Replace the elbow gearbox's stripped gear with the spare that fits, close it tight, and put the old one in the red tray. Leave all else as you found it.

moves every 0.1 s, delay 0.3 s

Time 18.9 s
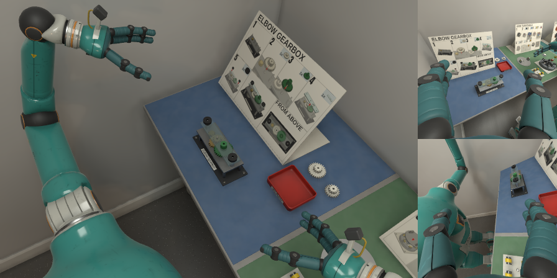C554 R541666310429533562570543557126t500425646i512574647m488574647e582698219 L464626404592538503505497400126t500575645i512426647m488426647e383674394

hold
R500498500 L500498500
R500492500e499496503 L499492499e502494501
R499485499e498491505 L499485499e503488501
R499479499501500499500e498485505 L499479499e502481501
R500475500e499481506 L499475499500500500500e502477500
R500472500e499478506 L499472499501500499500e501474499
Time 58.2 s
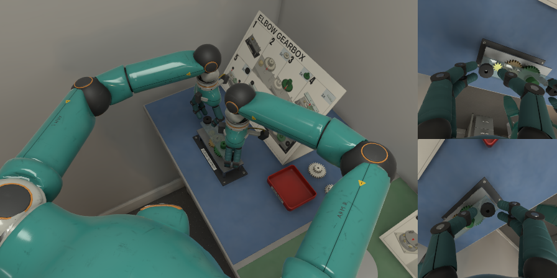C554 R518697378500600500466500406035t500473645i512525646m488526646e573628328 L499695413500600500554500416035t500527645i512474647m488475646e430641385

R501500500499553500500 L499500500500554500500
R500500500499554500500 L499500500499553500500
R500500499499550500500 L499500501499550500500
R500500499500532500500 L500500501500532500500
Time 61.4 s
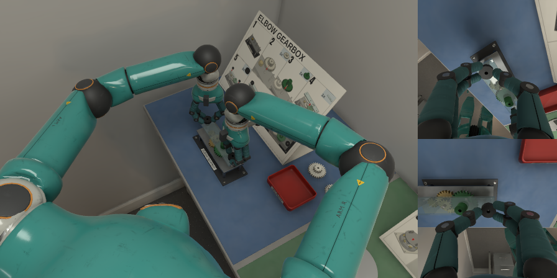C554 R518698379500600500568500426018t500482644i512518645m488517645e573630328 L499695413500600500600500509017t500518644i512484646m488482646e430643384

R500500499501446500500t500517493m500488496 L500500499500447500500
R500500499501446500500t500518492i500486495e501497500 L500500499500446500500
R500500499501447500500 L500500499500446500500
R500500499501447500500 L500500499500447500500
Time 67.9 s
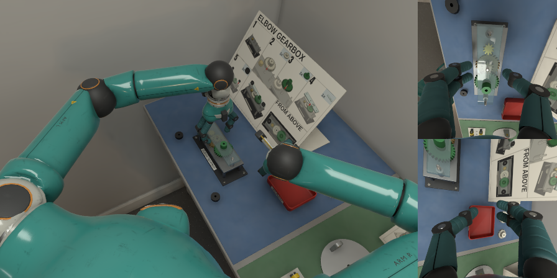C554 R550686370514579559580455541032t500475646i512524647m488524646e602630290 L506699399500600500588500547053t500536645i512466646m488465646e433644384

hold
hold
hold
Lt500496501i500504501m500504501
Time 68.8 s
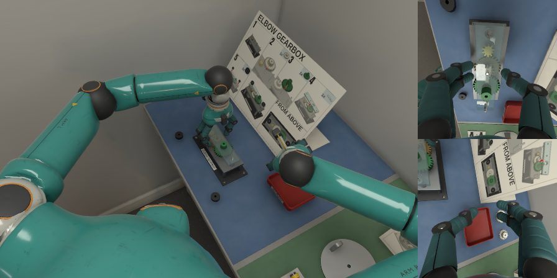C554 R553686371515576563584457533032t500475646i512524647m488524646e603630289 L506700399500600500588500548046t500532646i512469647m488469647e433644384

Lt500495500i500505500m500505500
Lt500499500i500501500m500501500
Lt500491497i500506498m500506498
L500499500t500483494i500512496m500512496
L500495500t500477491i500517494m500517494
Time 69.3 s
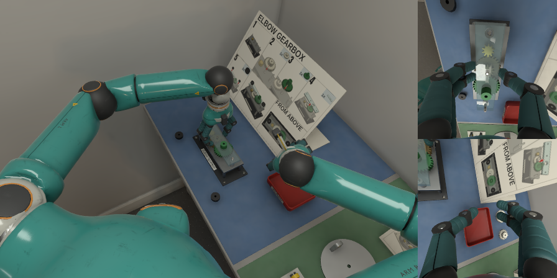C554 R553686371515576563584457533032t500475646i512524647m488524646e603630289 L506700399500600500588500548037t500528646i512473647m488473647e433644384

L500490500i500517495m500517495
L500487500
L500486500
L501485500
L501485500
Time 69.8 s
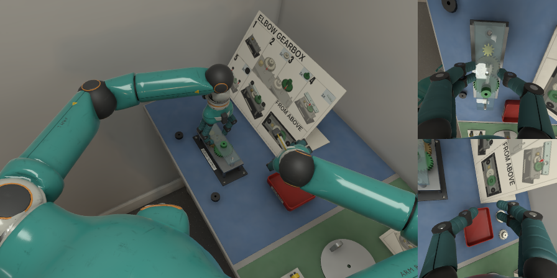C554 R553686371515576563584457533032t500475646i512524647m488524646e603630289 L506698399500600500588500548034t500526645i512474646m488474646e433642384

L499482501503500498500
R498500501499500500500 L497479503507500496500
R486500507494500501500 L493481510511500495500
R472500513489500503500 L489485518514500494500
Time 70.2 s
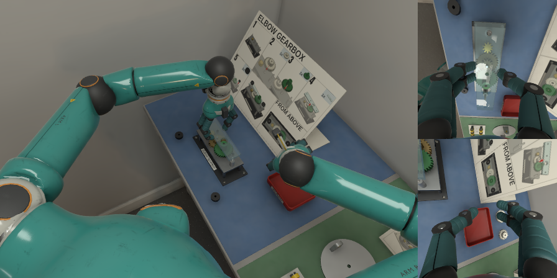C554 R553686371515576563584457533032t500475646i512524647m488524646e603630289 L506691399500600501588500548034t500525645i512474646m488474646e433639385

R465500517485500504500 L485489525515500493500
R465499517483500504500 L482492530515500492500
R465498516483500504500 L480495535515500492500
R464499516484500504500 L478498539516500493500
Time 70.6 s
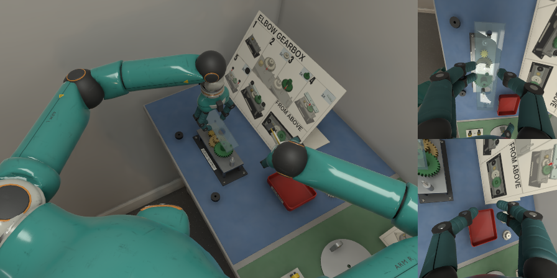C554 R545686374513583554585463537032t500475646i512524647m488524646e597631302 L503683405508598518587484546034t500525645i512474646m488474646e423635386

R460501519484500504500 L477500541515500493500
R457503521484500505500 L476501541515501493500
R458508520483500505500 L477502540515500493500
R465513517484500504500 L479504536515500493500
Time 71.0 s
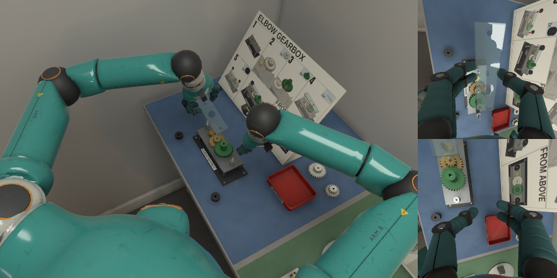C554 R530686381508595532587478544032t500475646i512524647m488524646e583630320 L494682421518590540584465540034t500525645i512474646m488474646e408636386

R477521511486500503500 L482506531516500493500
R488526506489500503500 L484508526516500493500
R495525503494500502500 L488511519516500492500
R499519501 L492512512515500493500
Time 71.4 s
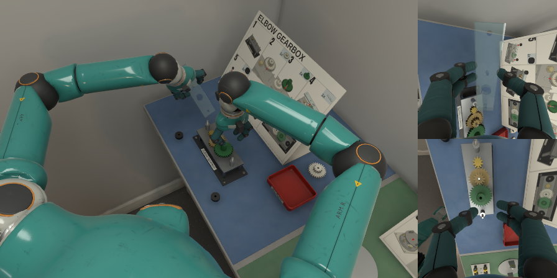C554 R513690388502600508588494547032t500475646i512524647m488524646e565634333 L485682438527576559580448530034t500525645i512474646m488474646e396640384

R501510500 L496508506509500496500
R500503500
L501500500501500499500
R500501500
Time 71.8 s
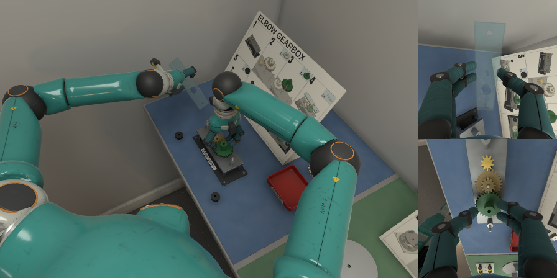C554 R511700389500600499588500547032t500475646i512524647m488524646e562638334 L480687446534559573574435517034t500525645i512474646m488474646e390647381

hold
Rt500504500i500495500m500497501
Rt500505500i500494500m500496501
R500500501t500505500m500496500
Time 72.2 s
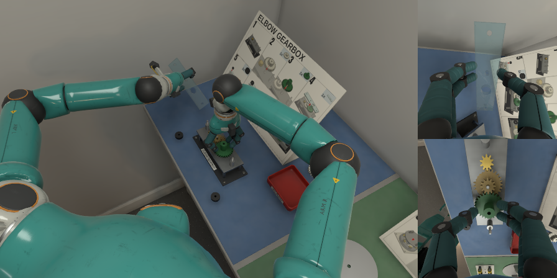C554 R511700389500600500588500547032t500475646i512524647m488524646e562638334 L480687446535557574574434516034t500525645i512474646m488474646e389647381

Rt500505500i500494500m500494500
Rt500505500i500494500m500494500
Rt500505500i500494500
Rt500505500i500494500m500494500
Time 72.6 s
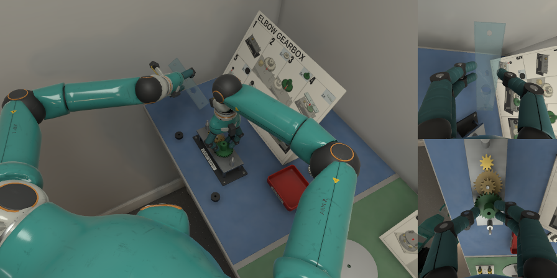C554 R511700389500600500588500547023t500480645i512519647m488521647e562638335 L480687446535557574574434516034t500525645i512474646m488474646e389647381

Rt500505500i500494500m500494500
Rt500501500i500499499m500494500
R500500500t500504498i500496498m500497498
Rt500510495i500491496m500493496
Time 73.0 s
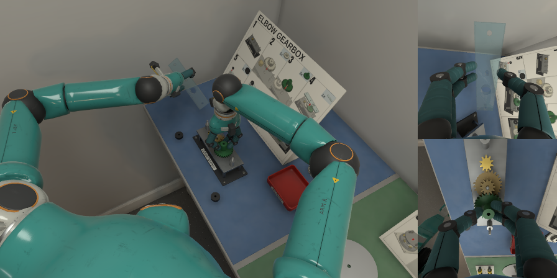C554 R511700390500600500588500547013t500485646i512513647m488515647e562638335 L480687446535557574574434516034t500525645i512474646m488474646e389647381

R500500500t500515493i500487495m500490495
R500499500t500512495i500490496m500492496
R500493500t500511496m500492497
R500487500m500491497
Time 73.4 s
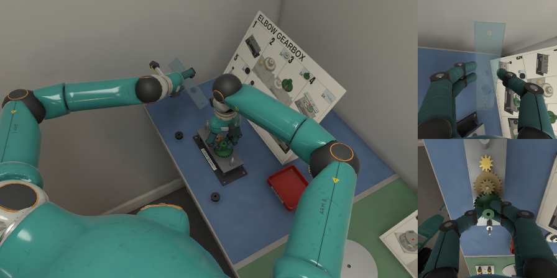C554 R511700390500600500588500547010t500486645i512512647m488514646e562638335 L480687446535557574574434516034t500525645i512474646m488474646e389647381

R500483500i500490496
R500482500t500512495
R500481500
R501482499
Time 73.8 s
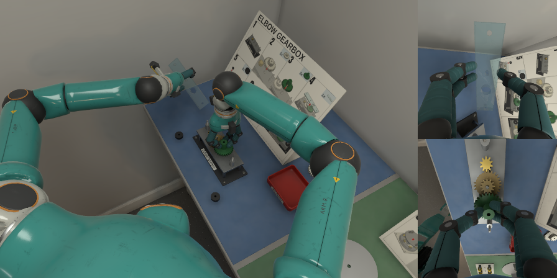C554 R511697390500600500588500547009t500486645i512512647m488513646e562636335 L480687446535557574574434516034t500525645i512474646m488474646e389647381

R502480494i500489496m500490496
R504480486t500513494
R508485472
R513491459
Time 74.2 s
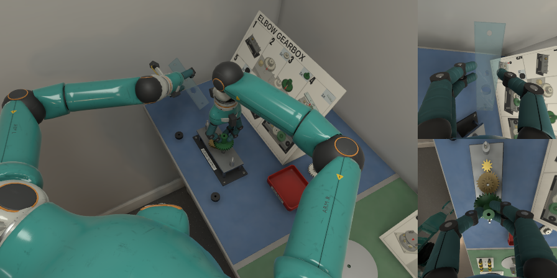C554 R511689389500600500588500547009t500486645i512512647m488513646e563631334 L480687446535557574574434516034t500525645i512474646m488474646e389647381

R515500453t500514494i500488495m500489496
R514508453t500515493i500487494m500488495
R511522459
R509535467
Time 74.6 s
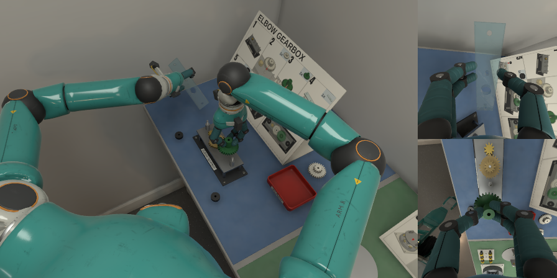C554 R515683376500600500588500547009t500487645i512512647m488513646e575630327 L480687446535557574574434516034t500525645i512474646m488474646e389647381

R506545478e512521487
R504548487
R502546494
R501541497
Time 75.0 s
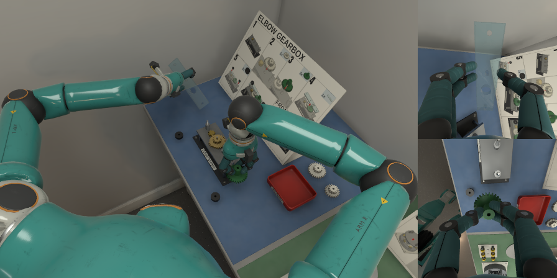C554 R520694359500600500588500547009t500487645i512511646m488513646e584637319 L480687446535557574574434516034t500525645i512474646m488474646e389647381

R500531499
R500520500
R500509500
hold
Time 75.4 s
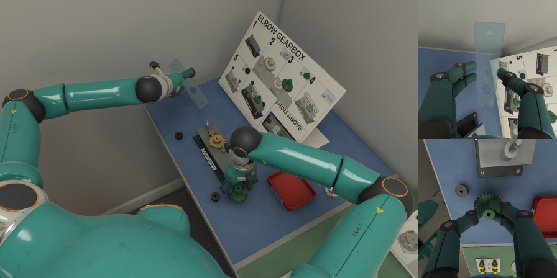C554 R521713357500600499588501547009t500487645i512511646m488513646e584646317 L480687446535557574574434516034t500525645i512474646m488474646e389647381

hold
Rt500511496i500491497m500491497
Rt500504499i500497499m500497499
R500499500t500499500i500501500m500501500
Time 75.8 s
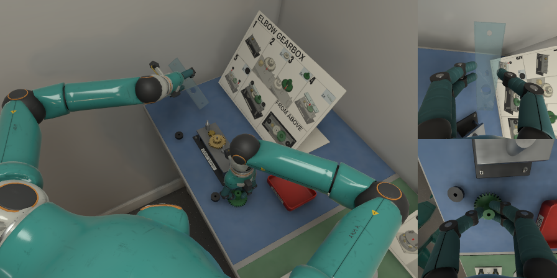C554 R521717357500600500588500547009t500487645i512511646m488513646e583647317 L480687446535557574574434516034t500525645i512474646m488474646e389647381

R500497500t500498500i500502500m500502500
R500488500t500497500i500503500m500503500
R500477501t500496500i500504500m500504500
R499465503501501500500t500488500i500514500m500512500
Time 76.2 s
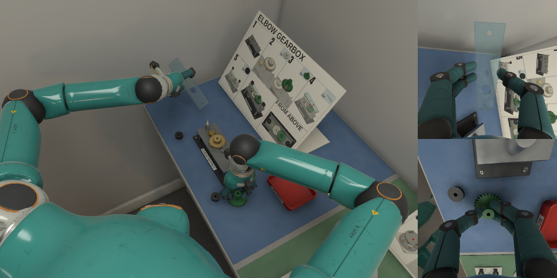C554 R521716356500600499588500547012t500485646i512513647m488514647e583647317 L480687446535557574574434516034t500525645i512474646m488474646e389647381

R497458507500503499500i500512500
R494457518500505500500t500492500
R490463529500506500500 L499500500
R487474538499506500500m500501500
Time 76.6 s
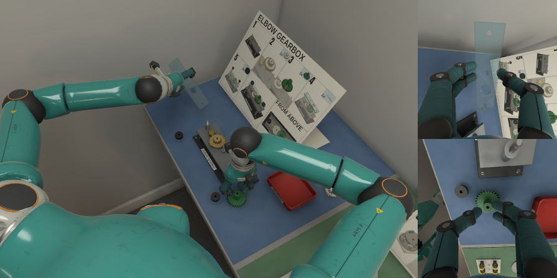C554 R520705358500600501589500546026t500477646i512520647m488521647e584640319 L480687446535557574574434516034t500525645i512474646m488474646e389647381

R484484544499506500500
R484494547500506500500
R484500548500506500500
R483505548500507500500
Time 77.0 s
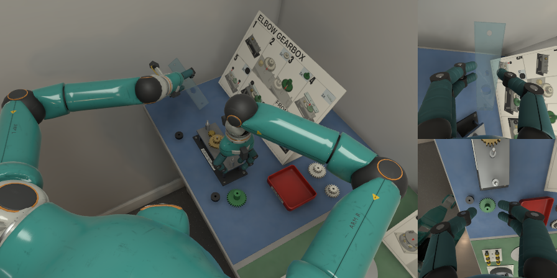C554 R516691371500600500592500538038t500472646i512527647m488527647e574634328 L480687446535557574574434516034t500525645i512474646m488474646e389647381

R484511545501507500500
R489522532501506500500
R495531518501505500500
R499530507
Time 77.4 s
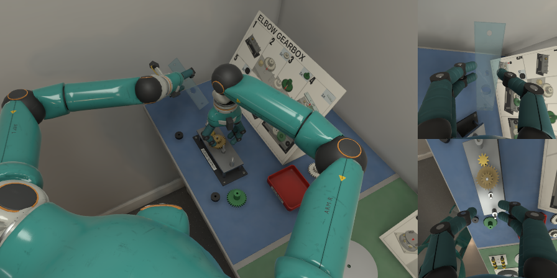C554 R509691392500600499596500529038t500472646i512527647m488527647e556634337 L480687446535557574574434516034t500525645i512474646m488474646e389647381

R500521502
R500510500
Lt500480493i500517495m500517495
R500501500
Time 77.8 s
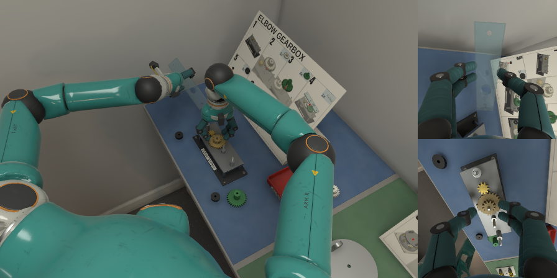C554 R507702399500600499597500524038t500472646i512527647m488527647e551639339 L480687446535557574574434516034t500525645i512474646m488474646e389647381

hold
R500500500500501500500t500504500i500495500m500496500
R501500499t500512500i500487500m500488500
R501500499500501500500t500512500m500488500
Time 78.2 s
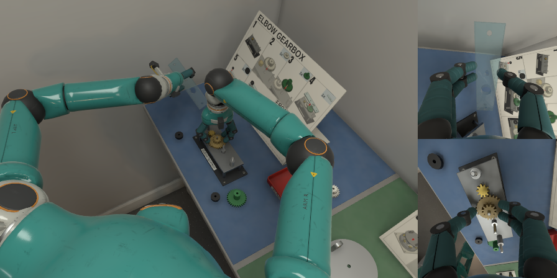C554 R507704399500600500597500524038t500472646i512527647m488527647e551640339 L480687446535557574574434516034t500525645i512474646m488474646e389647381

R501502500t500503500i500498500m500498500
R500503500500501500500t500505498i500495498m500496499
Rt500511495i500491496m500493497
Rt500516493i500487495m500488496
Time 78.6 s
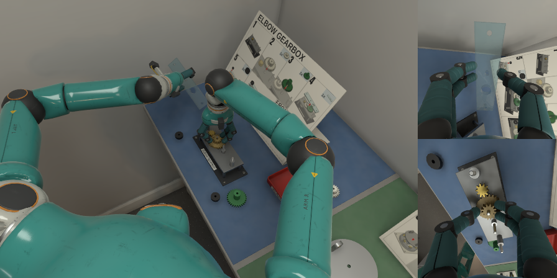C554 R507704398500600500597500522020t500481646i512518648m488518647e551640339 L480687446535557574574434516034t500525645i512474646m488474646e389647381

hold
Rt500515494
hold
R500501500
R500495500
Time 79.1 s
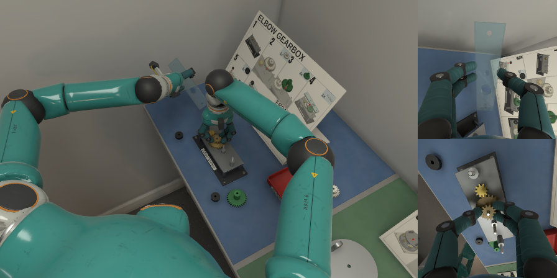C554 R507704398500600500598500522017t500483644i512517646m488517646e551640339 L480687446535557574574434516034t500525645i512474646m488474646e389647381

R500488500
R500482500
R500482500
R500482500
R501482499
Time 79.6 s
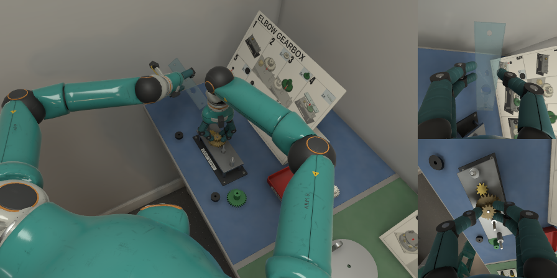C554 R507700398500600500598500522017t500483644i512517646m488517646e552638339 L480687446535557574574434516034t500525645i512474646m488474646e389647381

R505481496
R512480492
R525484485500499500500
R538489478
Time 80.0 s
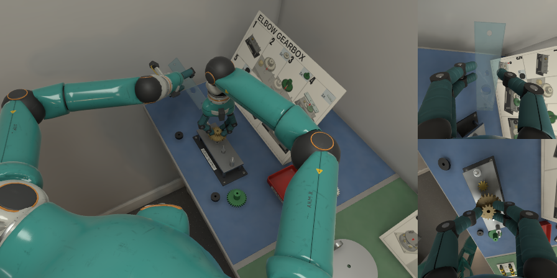C554 R508692398500600500598500522017t500483644i512517646m488517646e554634338 L480687446535557574574434516034t500525645i512474646m488474646e389647381

R544494474500500500500
R545496473
R545499472
R544500473 L500500500
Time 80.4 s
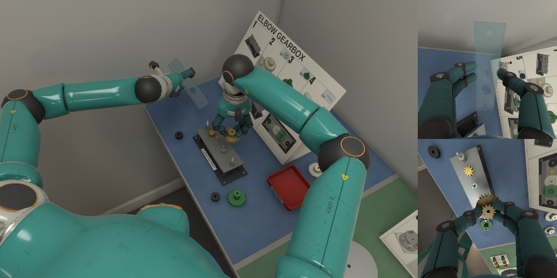C554 R522687389500600501598500522017t500483644i512517646m488517646e569631331 L480687446535557574574434516034t500525645i512474646m488474646e389647381

R544503473
R544508473500499499500
R543514474
R540521477
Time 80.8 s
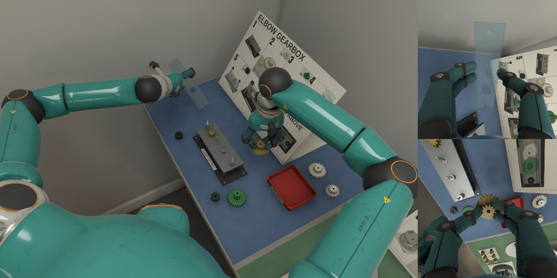C554 R541687377500600500598500522017t500483644i512517646m488517646e586631317 L480687446535557574574434516034t500525645i512474646m488474646e389647381

R533531481
R525538485
R515539491
R507534496
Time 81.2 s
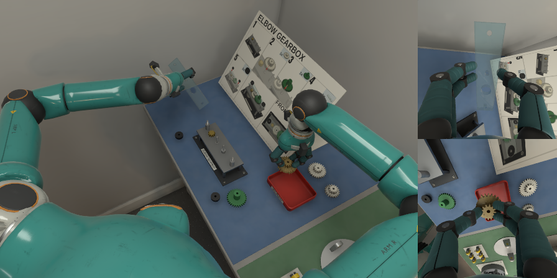C554 R558696367500600500597500523017t500483644i512517646m488517646e596634303 L480687446535557574574434516034t500525645i512474646m488474646e389647381

R502520499
hold
hold
R499500500
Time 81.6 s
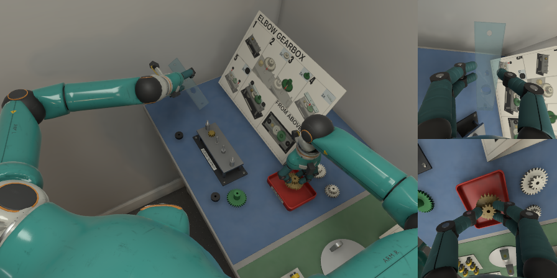C554 R562710364500600500597500523017t500483644i512517646m488517646e598640299 L480687446535557574574434516034t500525645i512474646m488474646e389647381

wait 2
R500509500
R500517500
R500519500
R500514501
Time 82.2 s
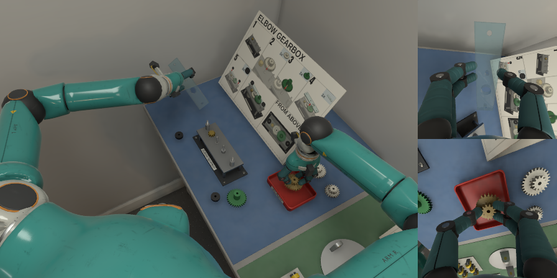C554 R562710364500600500597500523017t500483644i512517646m488517646e597641300 L480687446535557574574434516034t500525645i512474646m488474646e389647381

R500507500
R500502500t500514495i500488496m500488496
hold
hold
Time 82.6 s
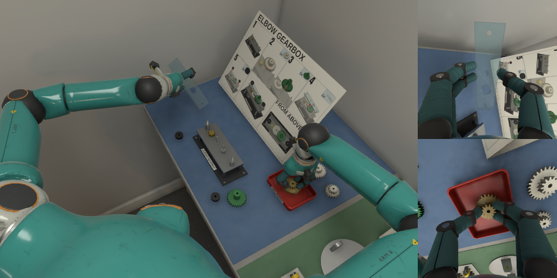C554 R562717365500600500597500523017t500483644i512517646m488517646e597644300 L480687446535557574574434516034t500525645i512474646m488474646e389647381

Rt500507497i500494498m500494498
Rt500500499i500501500m500501500
R500500500t500499500i500502500m500502500
R500498500t500498500i500503500m500503500
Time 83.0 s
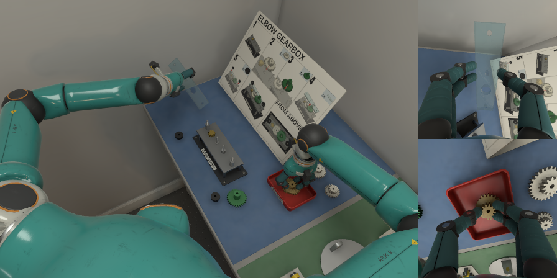C554 R562717365500600500597500523018t500482645i512517646m488517646e597644300 L480687446535557574574434516034t500525645i512474646m488474646e389647381

R500490500t500497500i500504500m500504500
R501481501500497500500t500493500i500508500m500508500
R507480504500485500500t500493500
R516484509500471500500
R526490517500464500500t500497500
